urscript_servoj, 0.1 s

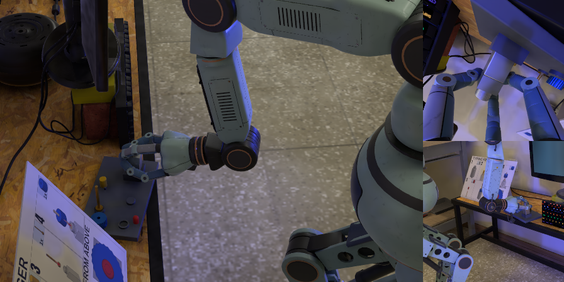R joints 17 81 103 -23 -89 -92, 509 -90 76, 96 10 -26, -10 99 0, 12, tips 0 -26 146, 9 8 144, -4 2 144. Torso joints 192. Camera 86 908 1102, 17 -72 -67, -97 -25 2
servoj([0.3017, 1.4195, 1.7930, -0.4023, -1.5595, -1.6130])
rq_move(233)
set_thumb([0.000, -0.026, 0.146])
set_index([0.009, 0.008, 0.144])
set_middle([-0.004, 0.002, 0.144])
set_torso([0.192])

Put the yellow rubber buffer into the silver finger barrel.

servoj([0.2636, 1.4311, 1.8634, -0.2639, -1.6428, -1.6059])
rq_move(255)
set_thumb([0.000, -0.012, 0.139])
set_index([0.004, -0.002, 0.139])
set_middle([0.009, -0.006, 0.135])
